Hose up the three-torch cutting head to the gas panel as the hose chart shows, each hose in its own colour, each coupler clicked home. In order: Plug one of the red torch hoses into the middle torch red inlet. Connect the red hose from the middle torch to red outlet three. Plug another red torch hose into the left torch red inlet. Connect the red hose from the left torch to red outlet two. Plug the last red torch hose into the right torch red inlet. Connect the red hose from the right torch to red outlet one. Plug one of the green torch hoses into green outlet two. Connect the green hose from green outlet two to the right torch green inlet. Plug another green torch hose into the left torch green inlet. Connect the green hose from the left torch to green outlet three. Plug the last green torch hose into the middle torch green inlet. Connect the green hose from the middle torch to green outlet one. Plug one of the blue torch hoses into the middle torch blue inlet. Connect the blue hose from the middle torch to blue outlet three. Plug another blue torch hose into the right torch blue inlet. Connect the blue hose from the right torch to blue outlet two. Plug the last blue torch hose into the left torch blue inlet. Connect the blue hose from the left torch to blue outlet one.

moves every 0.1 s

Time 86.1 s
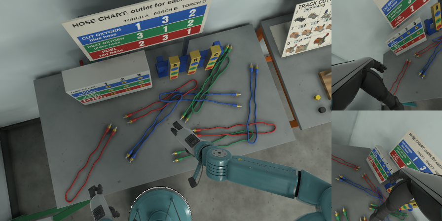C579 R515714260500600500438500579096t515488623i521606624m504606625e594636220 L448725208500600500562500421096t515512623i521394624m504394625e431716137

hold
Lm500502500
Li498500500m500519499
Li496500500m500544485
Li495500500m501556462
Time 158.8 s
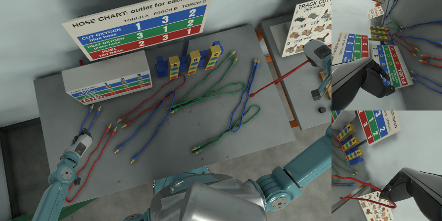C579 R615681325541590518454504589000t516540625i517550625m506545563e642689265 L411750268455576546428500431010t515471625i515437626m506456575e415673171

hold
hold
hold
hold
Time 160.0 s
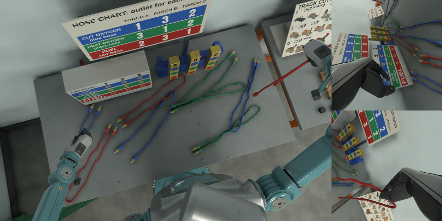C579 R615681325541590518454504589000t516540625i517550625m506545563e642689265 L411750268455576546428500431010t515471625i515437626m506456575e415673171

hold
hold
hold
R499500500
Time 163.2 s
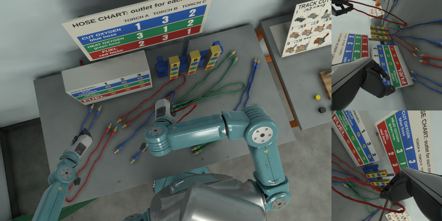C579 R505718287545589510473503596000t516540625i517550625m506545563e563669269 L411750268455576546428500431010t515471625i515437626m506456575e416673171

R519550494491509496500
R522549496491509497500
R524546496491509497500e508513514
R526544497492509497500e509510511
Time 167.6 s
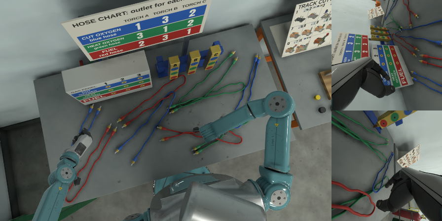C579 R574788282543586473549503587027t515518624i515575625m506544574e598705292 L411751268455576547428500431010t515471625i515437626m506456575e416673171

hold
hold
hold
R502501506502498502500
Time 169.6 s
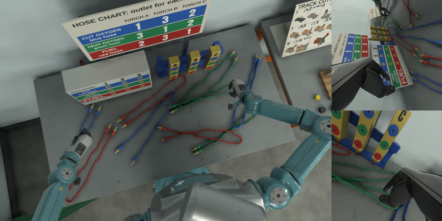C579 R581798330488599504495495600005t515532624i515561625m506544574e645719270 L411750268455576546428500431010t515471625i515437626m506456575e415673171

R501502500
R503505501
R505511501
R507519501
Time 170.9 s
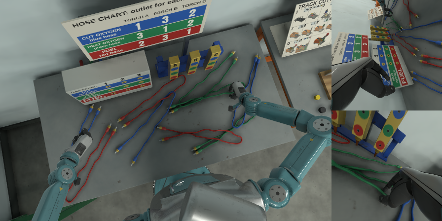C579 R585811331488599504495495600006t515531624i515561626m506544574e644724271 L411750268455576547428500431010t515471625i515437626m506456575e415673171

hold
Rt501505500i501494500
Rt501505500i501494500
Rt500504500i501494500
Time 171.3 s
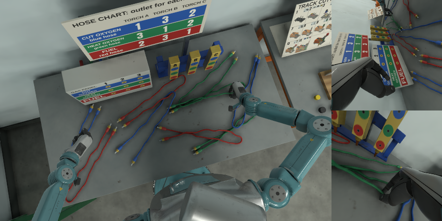C579 R585811331488599504495495600000t515535625i516555626m506544574e644724271 L411750268455576547428500431010t515471625i515437626m506456575e415673171

Rt500506500i501493499
Rt500507500i501492498
Rt500508499i500496499
Rt501510497i502490497
Rt502522492i504478491m500500497
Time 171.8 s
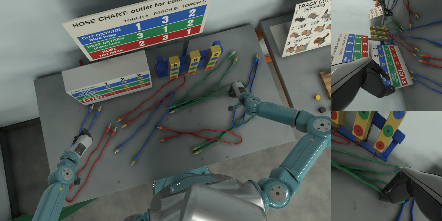C579 R585811331487599504495495600000t515536626i516554626m506544574e644724271 L411750268455576547428500431010t515471625i515437626m506456575e415673171

Rt504532485i507468483
Rt504536483i507466481m500500497
Rm500500497
Rt504532485i506469484
R501502500t502519492i503484492m500500501
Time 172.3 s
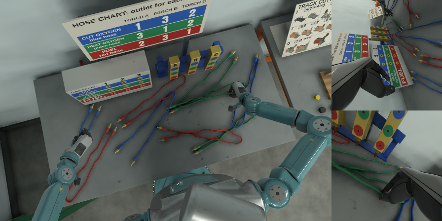C579 R585811331487599504495495600000t515536626i516553626m506544569e644724271 L411750268455576547428500431010t515471625i515437626m506456575e415673171

R497501500500499500500t501503498i500504500m500500504
R490500500499497500500t500497499i499508499m500500505e493496507
R484499500498494500500i499507499e491496509
R482499500498493500500t500495500i499506499e492501507
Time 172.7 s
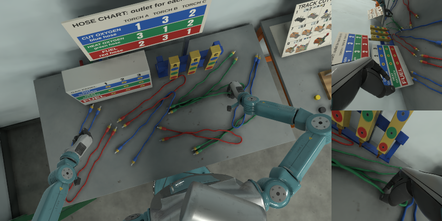C579 R581811331487599502491496599002t515534624i516559625m506544574e642723273 L411750268455576546428500431010t515471625i515437626m506456575e415673171

R484501500498495500500t501498500i500503500e494505505
R489502500499497500500i500500501
R494503500499498500500t500501500
Ri500499500
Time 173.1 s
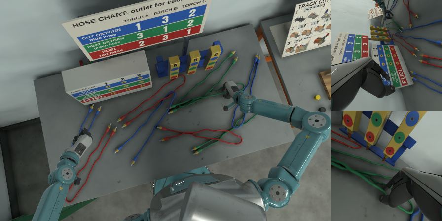C579 R576811331488599500485498599005t515533624i516561626m506544574e639725275 L411750268455576547428500431010t515471625i515437626m506456575e415673171

hold
hold
hold
R500502501499500496500t502500500
R499502502498500492500t501503500i500498500
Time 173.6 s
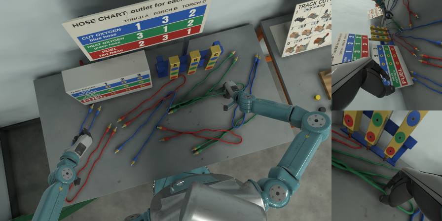C579 R576811331489599499485500599005t515533624i516560625m506544574e638724276 L411750268455576547428500431010t515471625i515437626m506456575e415673171

Rt500505500i500496500
R500502500499500497500t500505500
Rt500504500i500496500
Rt500504500i500495500
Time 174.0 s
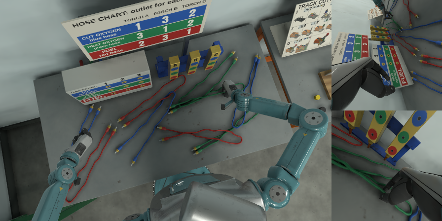C579 R576811331495600498484502599000t515537624i516558625m506544574e636723277 L411750268455576546428500431010t515471625i515437626m506456575e415673171

Rt500505500i501495500
Rt500506500i501494500
Rt500508499i501493498
Rt501510497i502491497
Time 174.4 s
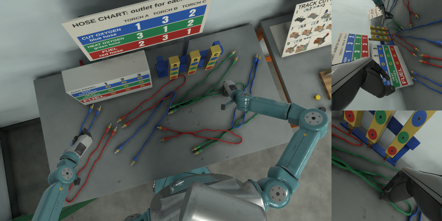C579 R576811331495600498484502599000t515537626i516556627m506544574e636723277 L411750268455576547428500431010t515471625i515437626m506456575e415673171

Rt502522492i504479492m500500497
Rt503532485i506468485
Rt504534483i507466482m500500497
Rm500500497
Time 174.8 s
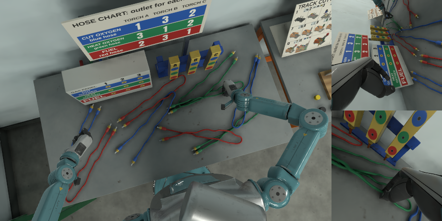C579 R576811331495600498485502599000t515539625i516554626m506544572e636723277 L411750268455576546428500431010t515471625i515437626m506456575e415673171

Rt504535483m500500497
Rm500500497
Rm500500497
R500503499500500500500m500500497e504508496
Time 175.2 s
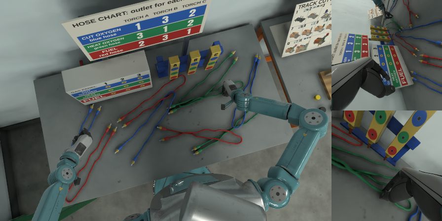C579 R576811331495600497485502599000t515539625i516553626m506544568e636723277 L411750268455576547428500431010t515471625i515437626m506456575e415673171

Rm500500497e506516493
Rm500500497e507520491
Rm500500497e506521491
Re505521491
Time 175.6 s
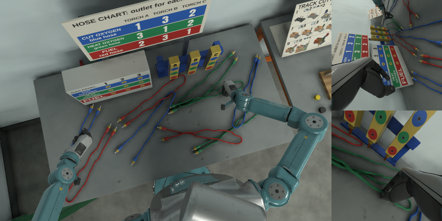C579 R576811331495600498485502599000t515539625i516553626m506544564e639730274 L411750268455576547428500431010t515471625i515437626m506456575e415673171

Rm500501498e505521490
Re504519491
Re503519491
Re502519490
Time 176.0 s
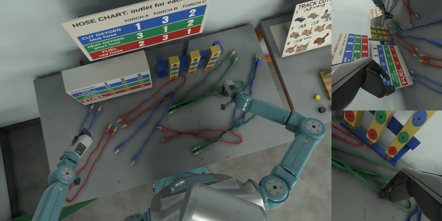C579 R576811331495600498484502599000t515539625i516553626m506545563e641738271 L411750268455576547428500431010t515471625i515437626m506456575e415673171

Re501520490
Re500520490
Re499521490
Re498521489
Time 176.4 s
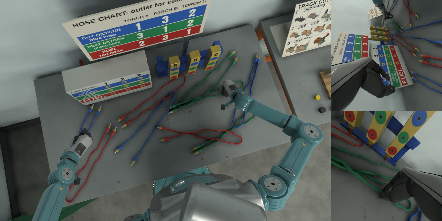C579 R576811331495600498485502599000t515539625i516553626m506545563e641746266 L411750268455576547428500431010t515471625i515437626m506456575e415673171

Re497522489
R501499500e497516492
R501492501499501499500
R507482500498502499500
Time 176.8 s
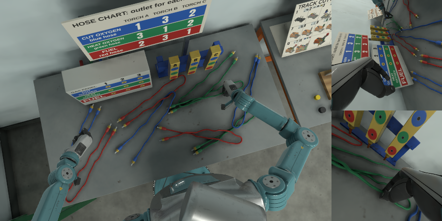C579 R576810331495600497485502599000t515539625i516553626m506545563e640752264 L411750268455577546428500431010t515471625i515437626m506456575e415673171

R517474496498503499500
R530472491497503499500
R540474487497503498500
R545475484496503498500
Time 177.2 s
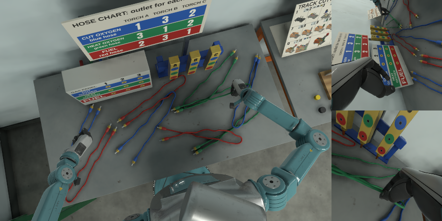C579 R585800329496600494489506599000t516539625i517552625m506545563e648743260 L411750268455576547428500431010t515471625i515437626m506456575e415673171

R546476484495502498500t503534483i506470483
R544473482495503498500
R541469479495503498500
R536466476494503497500
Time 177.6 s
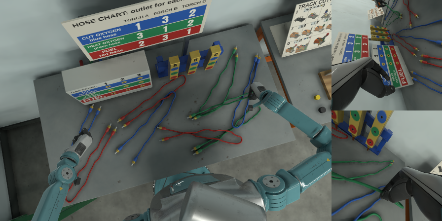C579 R605788320499599487494513599000t516539625i517551625m506545562e658727250 L411750268455576547428500431010t515471625i515437626m506456575e415673171

R531464475493503497500
R527460474494503498500
R524455472494503498500
R520453471494502497500
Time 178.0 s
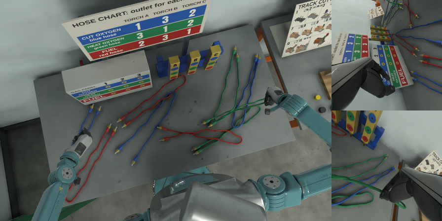C579 R617771308502598479498521598000t516539625i517551625m506545562e663711238 L411750268455576547428500431010t515471625i515437626m506456575e415673171

R516452472494502497500e503475474
R513452473495503498500e502481475
R512451473495503498500
R509449476496501498500
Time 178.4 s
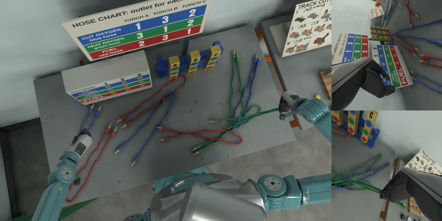C579 R623751297505596472503527596000t516540625i517551625m506545562e664701227 L411750268455576546428500431010t515471625i515437626m506456575e415673171

R505447480497500497500
R502446485498500497500
R501445489500499497500
R500444493502498497500i506471484e494482504
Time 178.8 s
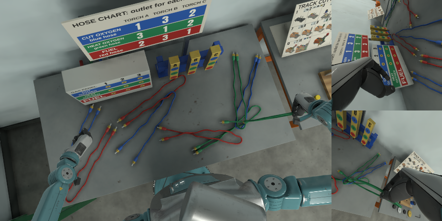C579 R625729290509595471503529596000t516540625i517551625m506545562e663699227 L411750268455576546428500431010t515471625i515437626m506456575e415673171

R498443495503498497500e488460491
R495441498505497497500e484454487
R492440501508496497500e482459490
R491442504510495497500e482466492
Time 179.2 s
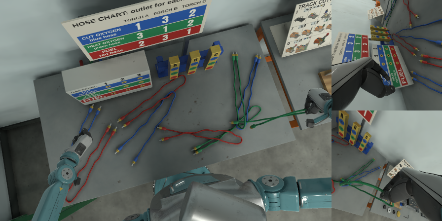C579 R624708289514596477501523597000t515540625i517551625m506545562e657682223 L411750268455576546428500431010t515471625i515437626m506456575e415673171

R492444505511495498500e483470493
R493446504511496498500
R494447503512496498500
R495453503512497498500
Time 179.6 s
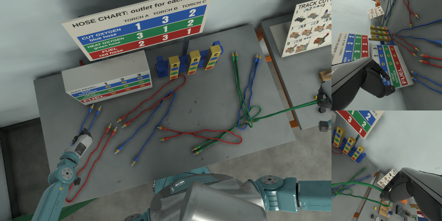C579 R620684291519598494495507600000t516540625i517551625m506545562e650671220 L411750268455576546428500431010t515471625i515437626m506456575e415673171

R497460503512497498500
R498470503510498497500e495495499
R498479502509498498500
R498488501506499499500
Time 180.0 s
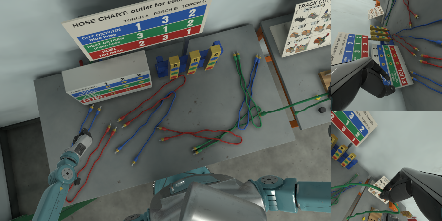C579 R619668293522597511491491599000t516540625i517551625m506545562e647668219 L411750268455576546428500431010t515471625i515437626m506456575e415673171

R499495500503500499500
hold
hold
hold
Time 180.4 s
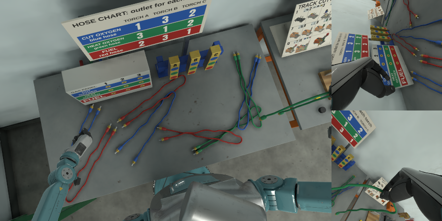C579 R619667293523596514490488599000t516540625i517551625m506545562e647667219 L411750268455576546428500431010t515471625i515437626m506456575e415673171

hold
hold
hold
hold
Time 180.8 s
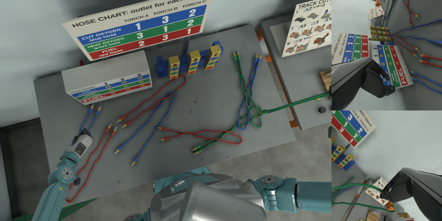C579 R619667293523596514491488599000t516540625i517551625m506545562e647667219 L411750268455576546428500431010t515471625i515437626m506456575e415673171

hold
hold
hold
hold
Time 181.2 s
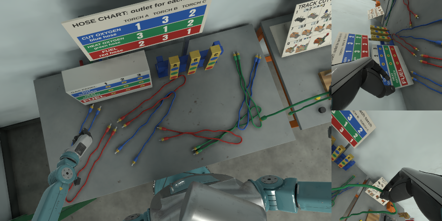C579 R619667293523596514491488599000t516540625i517551625m506545562e647667219 L411750268455576546428500431010t515471625i515437626m506456575e415673171

hold
hold
hold
hold
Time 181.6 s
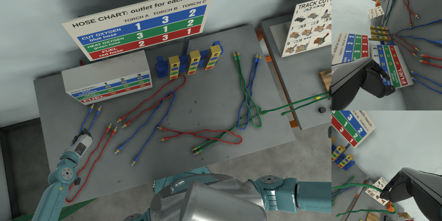C579 R619667293523596514491488599000t516540625i517551625m506545562e647667219 L411750268455576546428500431010t515471625i515437626m506456575e415673171

hold
hold
hold
hold
